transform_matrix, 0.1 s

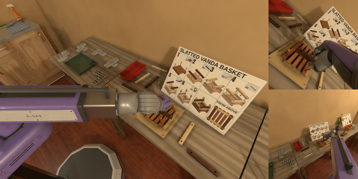R 479 -445 900, 1 0 -100, 100 -6 1, 16, tips 15 33 122, 24 64 123, 6 64 123, -8 30 74, -18 31 66. Base. Camera 129 -619 1485, 51 45 -73, 53 -83 -14
matrix: 0.064 0.998 0.006 0.479 0.998 -0.064 0.005 -0.445 0.005 0.006 -1.000 0.900; gripper: 0.016; thumb: 0.015 0.033 0.122; index: 0.024 0.064 0.123; middle: 0.006 0.064 0.123; ring: -0.008 0.030 0.074; little: -0.018 0.031 0.066
base: 0.000 0.000 0.000

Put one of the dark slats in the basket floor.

matrix: 0.108 0.994 0.006 0.470 0.994 -0.108 0.005 -0.420 0.005 0.006 -1.000 0.909; gripper: 0.001; thumb: 0.015 0.036 0.122; index: 0.023 0.063 0.123; middle: 0.006 0.063 0.123; ring: -0.008 0.030 0.073; little: -0.017 0.032 0.067
